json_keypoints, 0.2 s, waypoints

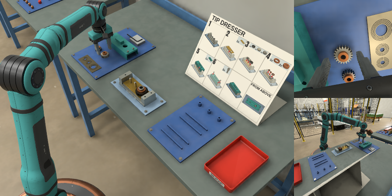R 761 170 48, 0 0 -100, -94 35 0, 56. Camera -177 -740 1018, 56 40 -72, 52 -85 -7
{"arm": {"points": [761.3, 170.5, 168.4, 796.5, 156.7, 48.3, 725.2, 183.5, 48.5]}}

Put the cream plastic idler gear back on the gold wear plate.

{"arm": {"points": [761.9, 171.5, 142.7, 797.1, 157.7, 22.6, 725.9, 184.4, 22.8]}}
